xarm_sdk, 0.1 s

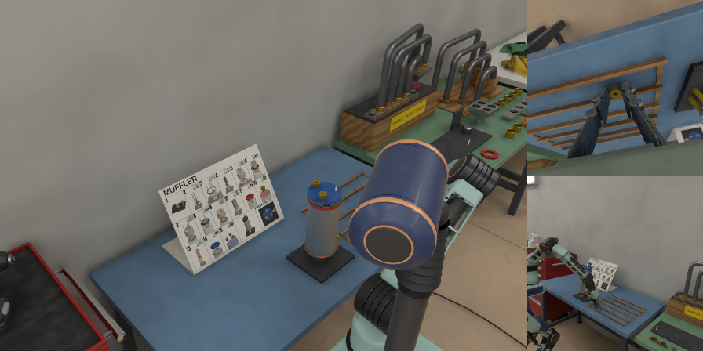R 343 -480 29, 42 0 -91, -1 100 -1, 24. Base. Camera -304 685 1144, 60 -56 -57, -68 -73 0
arm.set_servo_cartesian([343.4, -480.5, 28.5, -179.6, 24.9, -179.3])
arm.set_gripper_position(146)
base.move(0.0, 0.0, 0.0)

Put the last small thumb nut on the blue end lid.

arm.set_servo_cartesian([343.6, -479.5, 31.5, -179.6, 24.9, -179.3])
arm.set_gripper_position(79)
base.move(0.0, -0.2, 0.0)
